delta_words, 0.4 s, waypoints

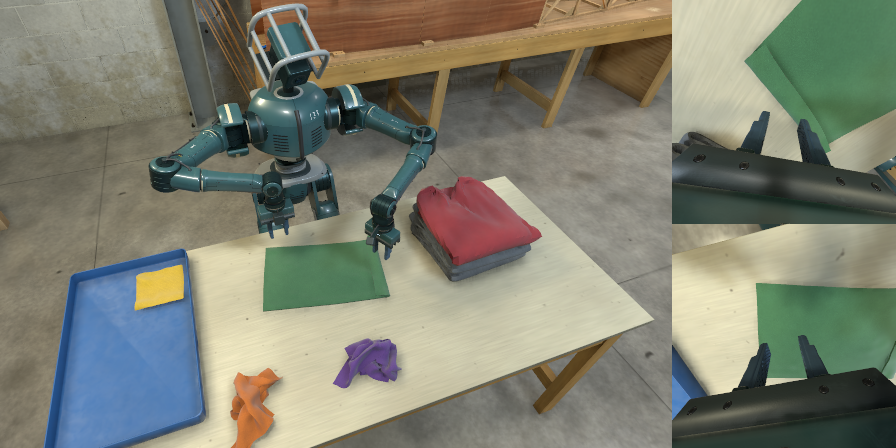R -192 978 956, 0 100 0, 94 0 35, 40. L 154 1024 909, 4 100 0, -72 3 69, 40. Base. Camera 1938, 0 70 71, 100 0 0

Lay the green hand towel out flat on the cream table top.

R left 33 down 9 near 15 cw 8 L left 17 down 24 away 16 tipnear 1 ccw 28 tipright 1 B500500500
